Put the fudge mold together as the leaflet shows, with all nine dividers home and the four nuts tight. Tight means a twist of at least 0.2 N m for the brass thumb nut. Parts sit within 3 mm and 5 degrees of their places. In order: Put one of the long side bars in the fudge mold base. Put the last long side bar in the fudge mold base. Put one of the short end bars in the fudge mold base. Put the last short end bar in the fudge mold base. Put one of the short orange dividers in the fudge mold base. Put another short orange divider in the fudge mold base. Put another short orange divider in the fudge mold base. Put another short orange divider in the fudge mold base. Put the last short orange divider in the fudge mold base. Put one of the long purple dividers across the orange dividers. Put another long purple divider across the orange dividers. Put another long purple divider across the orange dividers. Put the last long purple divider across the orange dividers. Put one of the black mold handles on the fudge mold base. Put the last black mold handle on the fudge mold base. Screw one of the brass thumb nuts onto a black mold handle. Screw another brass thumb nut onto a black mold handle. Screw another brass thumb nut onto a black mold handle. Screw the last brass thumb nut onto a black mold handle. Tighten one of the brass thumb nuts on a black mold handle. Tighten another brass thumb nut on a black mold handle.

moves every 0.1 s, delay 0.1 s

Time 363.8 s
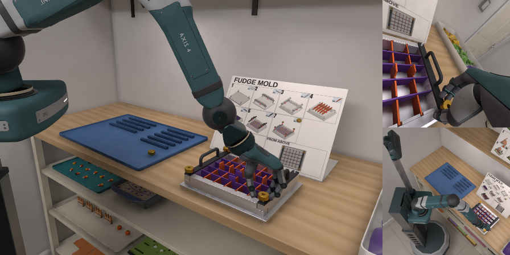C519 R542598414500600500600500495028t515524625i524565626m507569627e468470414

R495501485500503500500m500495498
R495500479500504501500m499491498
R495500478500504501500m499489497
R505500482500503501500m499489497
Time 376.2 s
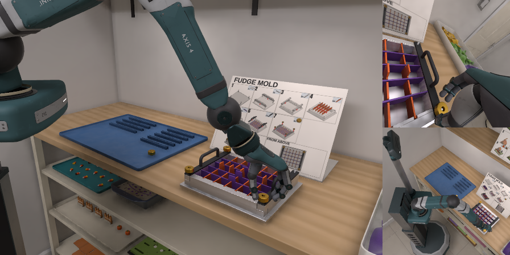C519 R546598414500600500600500495030t513521625i524567625m506567625e469472414

R492492500t503504500
R496485499t499495500i500506500m500506500
R499480500i500505500
R501478500
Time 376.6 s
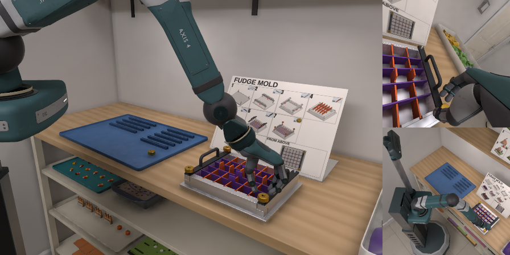C519 R544594414500600500600500495029t517525624i524570625m506569625e466467414

R500485499
R499494499
hold
hold
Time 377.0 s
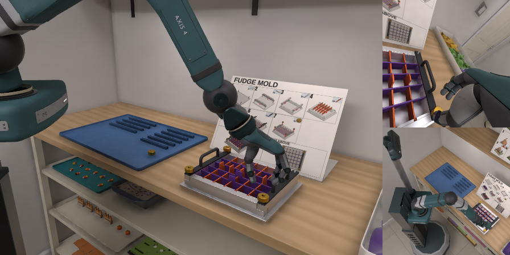C519 R544589414500600500600500495035t516522624i524572625m506573625e464464414

R495495508500498500500
R489490517500497500500
R480489531500494500500
R473492542500492500500
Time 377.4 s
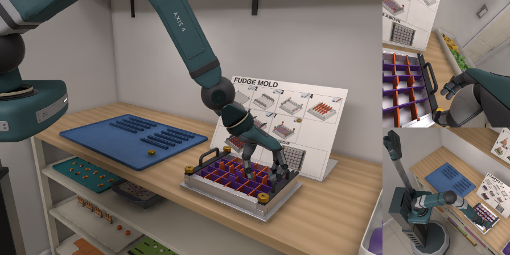C519 R541586419500600500600500498035t516522624i524572625m506573625e462460417

R469495547500490500500
R469496548500490500500
R469496549500489501500
R469496550500489501500
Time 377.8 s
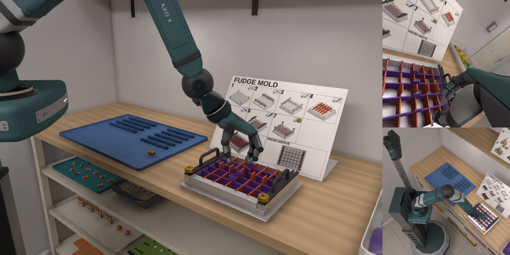C519 R528584437501600500599499512035t516522624i524572625m506573625e456454426

R468498549500489501500
R466500549501489500500
R464501548501488500500
R463502547500488500500m500499500
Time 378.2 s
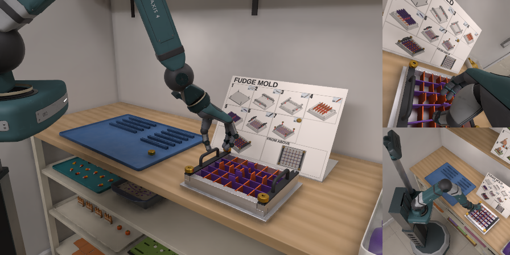C519 R514583457501600500596500528035t516522624i524572625m506573625e451451436

R462505544500488501500
R461507542500488501500
R459509542500487500500
R456512541500487500500
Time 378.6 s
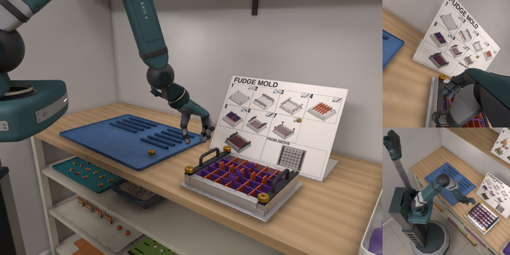C519 R499586474500600499589500545035t516522624i524572625m506572625e446451445

R455513539501487500500
R455513537501487501500t500501500i500499500
R456513536500487501500
R458514535500487501500
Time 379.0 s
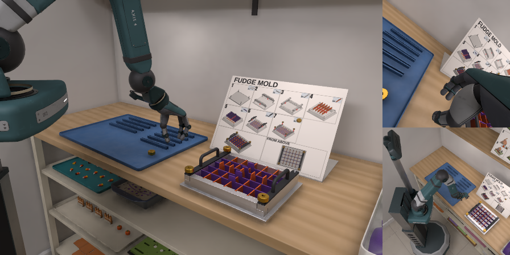C519 R481591489500600499579500561035t516522624i524572625m506572625e442453457

R461516532501488500500t499500500
R466516528501490500500
R476515519500493501500
R486512511500496501500
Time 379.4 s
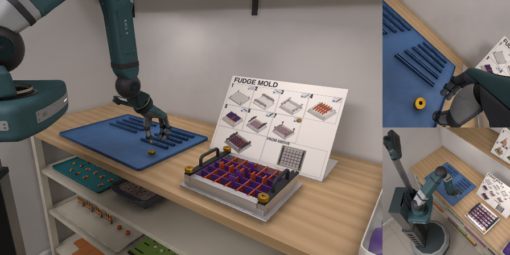C519 R466597501500600500568500573034t515523624i524571625m506572625e439458467

R493507505
hold
hold
hold
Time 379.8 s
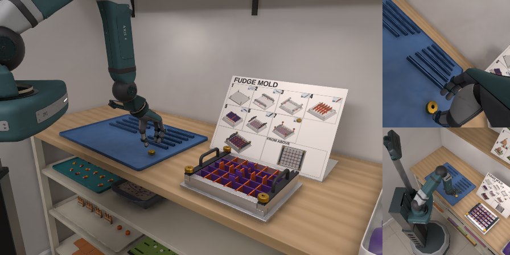C519 R464600503500600500567501575034t515523624i524571625m506572625e439460469

R500507501
R500514502
R499517501500499499500
R499515500
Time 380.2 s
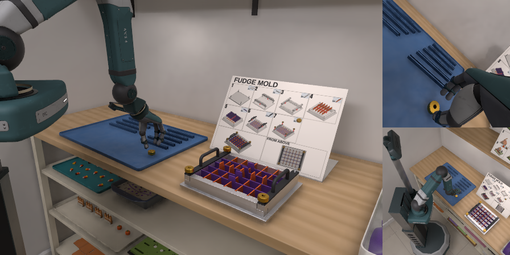C519 R464604503500600500566501575034t515523624i524571625m506572625e440464471

R500514500
R501513500t500505500i500495500m500496500
R501508500
R500504499i500495500m500496500
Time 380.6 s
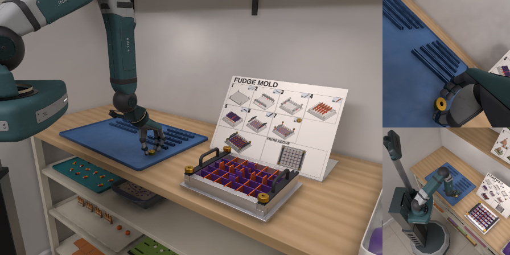C519 R464609503500600500566500575030t515524624i524569625m506570625e442469473

R500500499t500504500i500495500m500496500
Rt500504500i500495500m500496500
R500499500t500499500i500499500m500496500
Ri500501500m500496501
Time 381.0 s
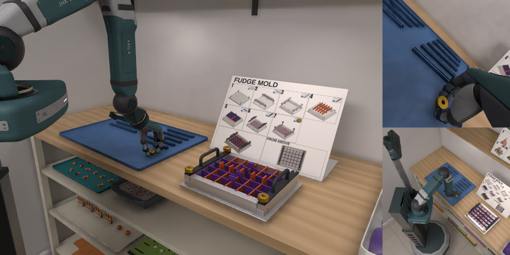C519 R464610503500600500566500575022t515528625i524565626m506565625e442469473

Rm500496500
Rm500495500
Rt500505499i499496499m500499499
R500501500t500507499
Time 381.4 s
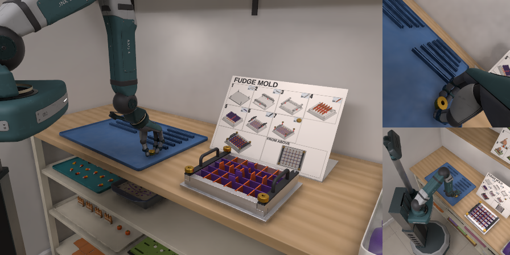C519 R464609503500600500566500575023t515525625i524566626m506561626e442469473

Rm500500499
Rm500498499
Rt501507498i500496499m500497499
Rt501508498
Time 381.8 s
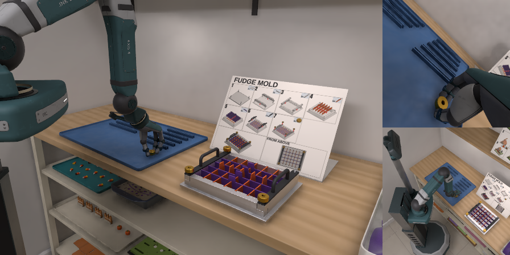C519 R464610503500600500566500575021t515527624i524564625m506562625e443469473

hold
hold
hold
R500499500
hold
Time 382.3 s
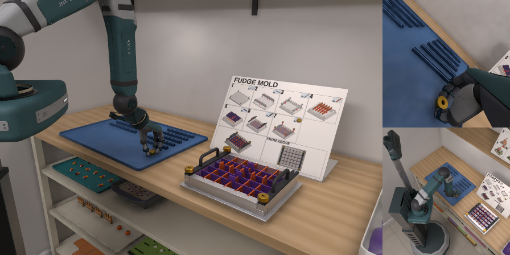C519 R464610503500600500566500575020t515528624i524564625m506562625e442469473

hold
hold
R499494499
R499488499
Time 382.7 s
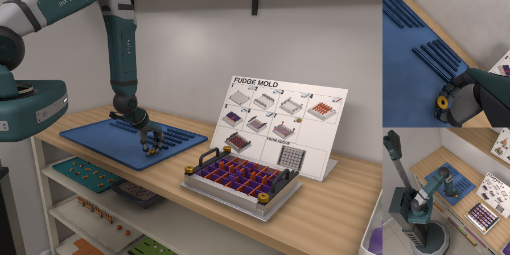C519 R464609503500600500566500575020t515528624i524564625m506562625e442468473

R499483500
R501480500500501500500
R508481498500502500500
R517484496500504500500
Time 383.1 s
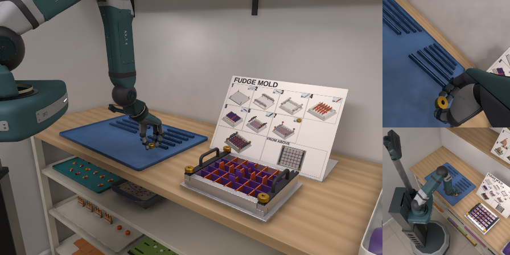C519 R465601503500600500567500574020t515528624i524564625m506562625e440461469

R531485493500507500500
R545484491500509500500
R552485489500510500500
R553486488500510500500t502508499i499495499
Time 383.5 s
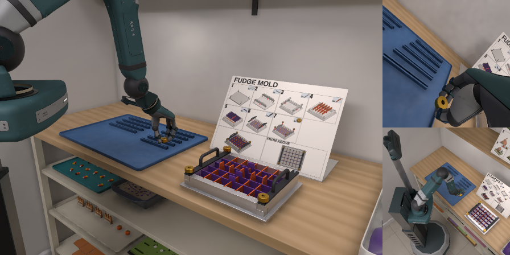C519 R481595500500600500575500566020t515528624i524564625m506562625e443458462

R553487487500510500500t502509498m500496499
R554487486500509500500t502510498i499494499
R554489483500509500500i499494498
R553491480500509499500
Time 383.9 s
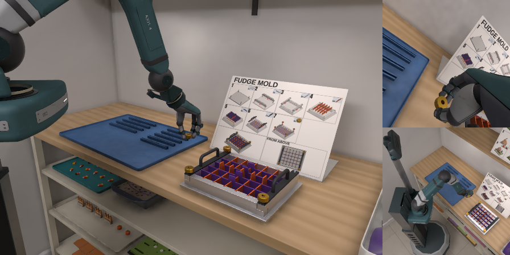C519 R503590495499600500584501555020t515528624i524564626m507562625e449458454

R552493477500509499500
R551494475500509499500
R550496473500509500500
R548496472500508500500
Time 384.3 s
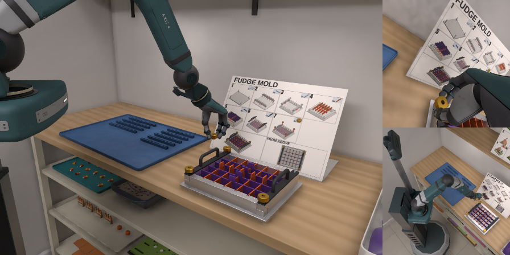C519 R524588485500600500590500543020t515528624i524564625m507562625e456462448

R547498470500508499500
R547500469500508499500
R545502467500508500500
R543503465500508500500
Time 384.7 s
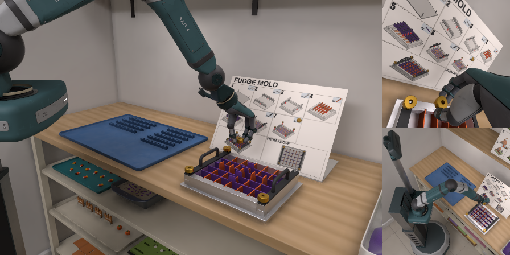C519 R544588473499600500595501532020t515528624i524564625m507562625e463468441

R542504464500508499500
R541505464500507499500
R541505464500507499500
R540505465500507499500
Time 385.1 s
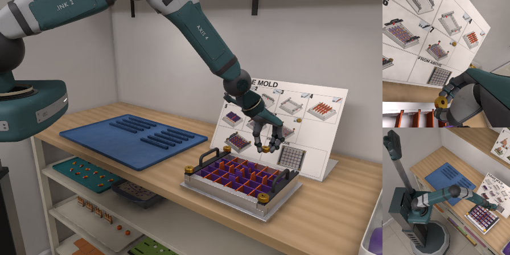C519 R561590459499600500598501522020t515528624i524564625m507562625e470478435

R537505468500506499500
R533506473500505499500
R522508483
R511509492500501500500
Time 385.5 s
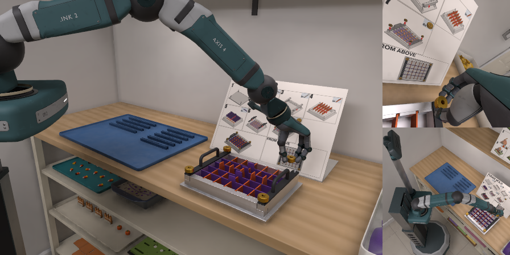C519 R574593448500600500599500515020t515528624i524564625m507562625e475489430

R503506497t501509498m500497499
Rt500507498i499495499m500498499
R500500499500500499500
hold
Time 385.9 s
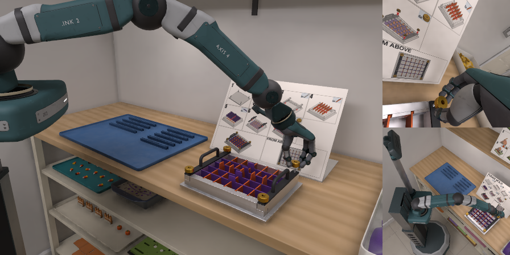C519 R575594447500600499599500515020t515528624i524564625m507562625e475491429

hold
R500502501500500498500
R501504503501500496500
R500506503
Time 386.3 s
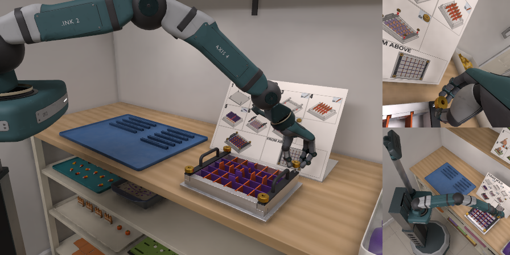C519 R575595448503600500599497515020t515528624i524564626m507562625e475491430

R500506502
R500505501
hold
Rt502507499i499495499
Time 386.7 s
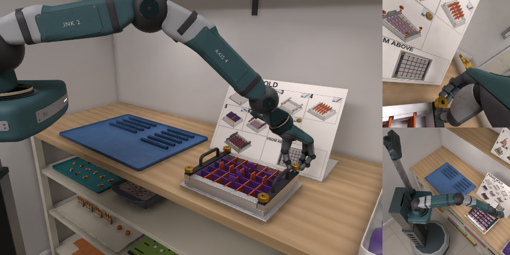C519 R575597448504600500599496515018t515529624i524563625m507562625e476493430

Rt502507499
hold
R500500500500500501500
R501502499500500503500
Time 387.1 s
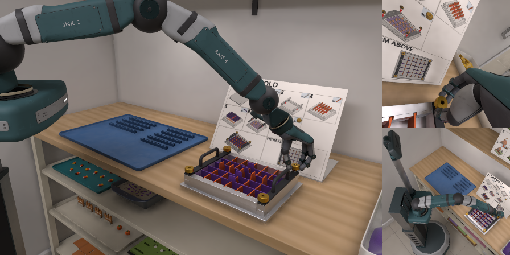C519 R575597448503600500599497515020t515528624i524564626m507562625e476493430

R501502499500501503500
R500502499500501502500
hold
hold
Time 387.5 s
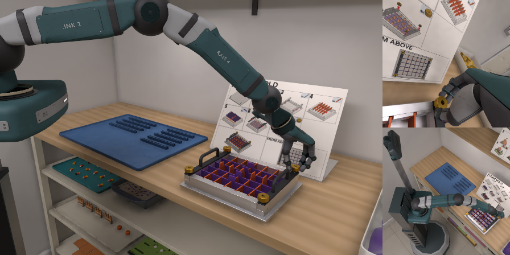C519 R576598448500600500599500514020t515528624i524564626m507562625e476494430

R499501500t501505499i499497499m500499500
R499502502500499500500t500501500i500499500m500499500
R498502509499498500500t500498500i500502500m500502500
R496502515500497500500t500497500i500503500m500503500
R491502513
R487500505t500499500
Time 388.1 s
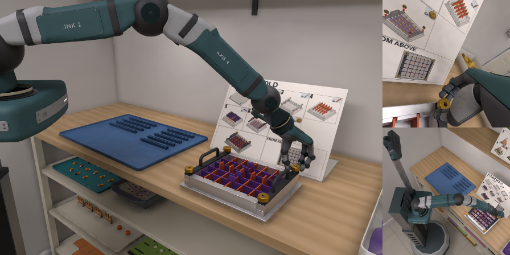C519 R575598452500600500599500516025t515526625i524566626m507567626e476494432

R492499492500501501500m500497499
R499501483500502501500m500493498
R500502478500503501500m499489496
R499501478500504501500m499487496
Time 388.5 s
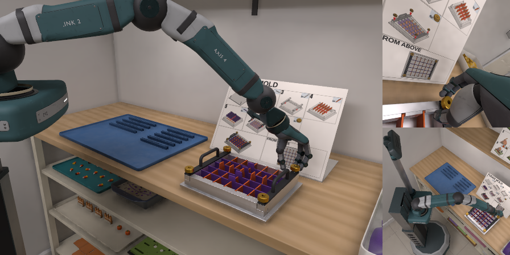C519 R573598449500600500599500515031t515525625i525569626m508573627e476492430

R507501485m499488496
R517501495i498491499
R514501508500499500500i498491499m500501501
R504500516500497499500t500501500i499498499m500505502
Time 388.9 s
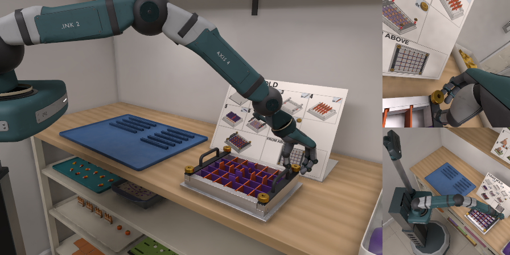C519 R577598445499600500599501512024t515525625i524567626m506561623e477497429

R499498520500496499500i500501500m500506502
R498498520500497500500t504504500
R489499514500498500500t505506499
R480500502t504507499
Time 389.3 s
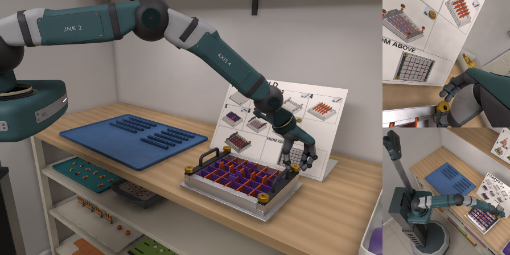C519 R576598453499600500599501517028t514524625i524567626m506566625e476496432

R485499490500501500500t501502500
R497500481500503500500t499500500
R502501476500504501500m499491497
R501501475500504501500m498488497
